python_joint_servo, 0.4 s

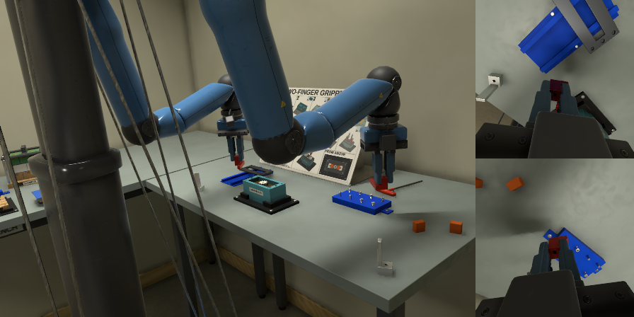R joints 12 8 100 0 -108 128, 473 -297 900, 0 0 -100, -65 76 0, 15. L joints -5 6 102 0 -107 33, 469 183 897, 0 0 -100, 48 -88 0, 15. Torso joints 753. Base. Camera -410 -699 1238, 68 68 -27, 68 -72 -10
right.servo_j([0.203, 0.139, 1.737, -0.001, -1.876, 2.233])
right.gripper.move(0.015)
left.servo_j([-0.082, 0.105, 1.772, 0.001, -1.872, 0.584])
left.gripper.move(0.015)
torso.move(0.753)
base.move(0.000, 0.000, 0.000)

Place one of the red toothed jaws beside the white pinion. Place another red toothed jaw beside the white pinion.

right.servo_j([0.124, 0.057, 1.847, 0.001, -1.903, 2.157])
right.gripper.move(0.009)
left.servo_j([-0.179, 0.075, 1.818, 0.001, -1.890, 0.967])
left.gripper.move(0.009)
